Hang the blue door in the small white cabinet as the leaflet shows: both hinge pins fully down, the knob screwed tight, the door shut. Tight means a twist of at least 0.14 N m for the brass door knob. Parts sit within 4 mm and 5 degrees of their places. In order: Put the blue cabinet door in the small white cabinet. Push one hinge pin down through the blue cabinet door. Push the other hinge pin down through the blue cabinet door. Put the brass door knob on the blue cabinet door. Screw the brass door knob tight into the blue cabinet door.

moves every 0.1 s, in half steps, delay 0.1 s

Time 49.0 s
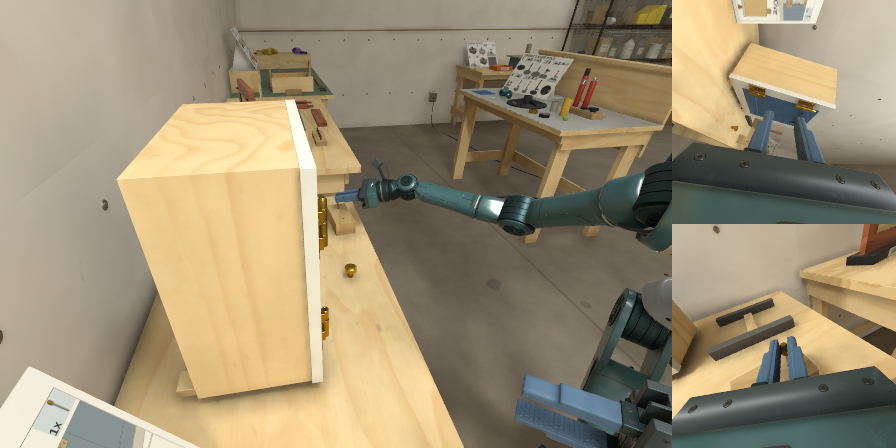C533 R500617486404522517518501598011e614604429 L546583296412511547488401500031e668578258

R507434498
R524434494
R539436483e553490519
R533450448499496502500e548520497
R517468412499494502500e537530487
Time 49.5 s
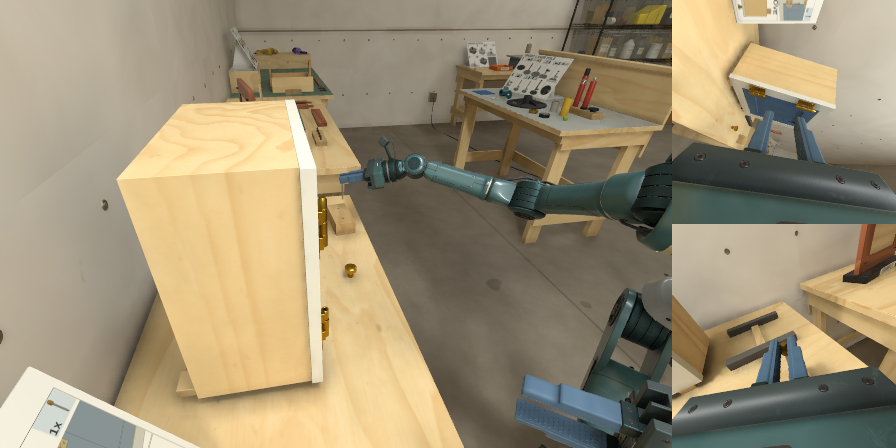C533 R505600484404523517518501598011e623597436 L546583296412511547488401500031e668578258

R504478392500492500500
R498480383500492500500
R495482382498490499500
R494484384498490499500
R496480389500490500500
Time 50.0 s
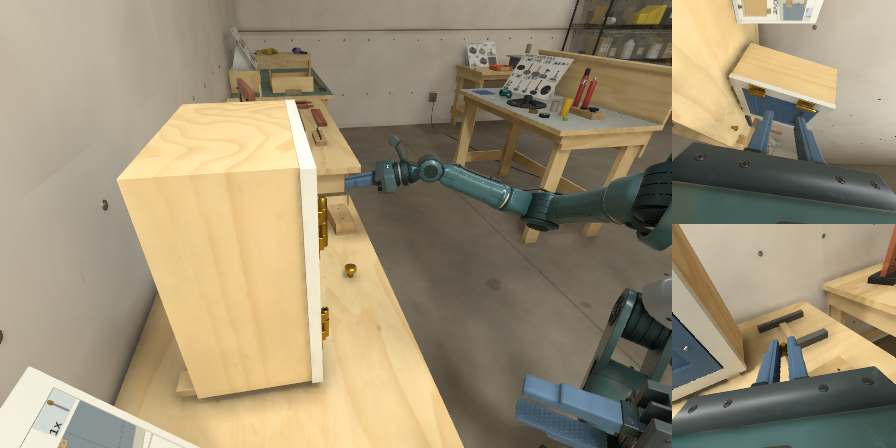C533 R507593457403522511512501599011e630604432 L546583296412511547488401499031e668578258

R497478392500490500500
R500482390500490500500
R501486389499492502500
R499484386499492502500
R498480385500490500500
